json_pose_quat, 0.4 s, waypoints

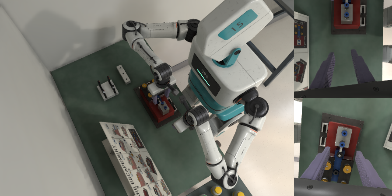R 332 -63 992, 0 0 -100, 100 6 0, 61. L 334 106 1034, 4 -27 -96, -99 -15 0, 40. Base. Camera 632 372 2118, -19 -38 -91, -88 48 -1
{"right": {"position": [0.332, -0.063, 0.992], "rotation": [0.000, 0.687, 0.727, 0.002], "gripper": 0.061}, "left": {"position": [0.334, 0.106, 1.034], "rotation": [0.090, 0.752, -0.645, 0.106], "gripper": 0.040}, "base": [0.000, 0.000, 0.000]}

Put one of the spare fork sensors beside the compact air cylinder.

{"right": {"position": [0.366, -0.119, 1.006], "rotation": [0.002, 0.586, 0.811, 0.000], "gripper": 0.100}}
